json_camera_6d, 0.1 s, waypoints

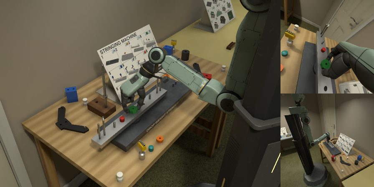R -33 65 1245, -1 80 59, -92 22 -32, 20, tips 18 30 149, 21 84 150, 8 54 84, -14 51 74. Base. Camera 895, 1 -81 -59
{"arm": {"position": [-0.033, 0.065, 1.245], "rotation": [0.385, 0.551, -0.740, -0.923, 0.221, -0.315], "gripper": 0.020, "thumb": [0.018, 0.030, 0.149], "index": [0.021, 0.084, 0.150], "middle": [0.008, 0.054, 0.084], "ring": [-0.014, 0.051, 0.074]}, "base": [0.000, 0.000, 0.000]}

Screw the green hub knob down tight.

{"arm": {"position": [-0.032, 0.064, 1.244], "rotation": [0.381, 0.551, -0.743, -0.925, 0.221, -0.310], "gripper": 0.024, "thumb": [0.020, 0.025, 0.149], "index": [0.020, 0.088, 0.150], "middle": [0.008, 0.054, 0.083], "ring": [-0.013, 0.051, 0.074]}, "base": [0.000, 0.000, 0.000]}
